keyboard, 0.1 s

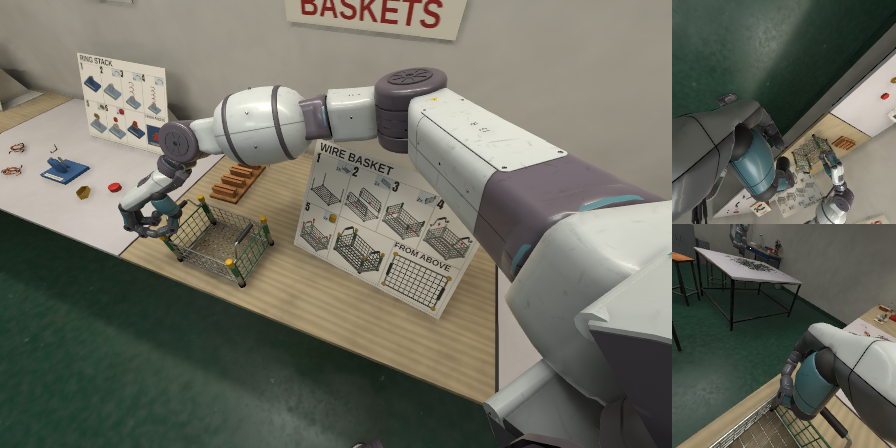R -426 516 387, -5 96 -26, -98 -9 -17, 0, tips 25 49 132, 28 66 135, 9 54 93. L -724 345 37, 69 -3 72, -6 -100 2, 5, tips 24 -40 133, 27 -76 136, 9 -54 93. Base. Head -27 51. Camera 1480, 0 77 63, 100 0 0

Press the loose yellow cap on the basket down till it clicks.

R> d1 r8 thumb 0 2 -2 index 1 -2 -1 middle 0 -1 -3
